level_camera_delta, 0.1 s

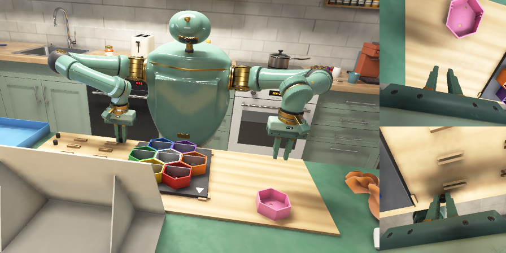R -243 506 928, 0 100 0, -99 0 12, 15. L 312 415 710, 0 100 0, -99 0 13, 22. Base. Camera 531, 3 42 91, 100 -6 0

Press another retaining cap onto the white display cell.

R500490499500500500485 L500500500 B500500500
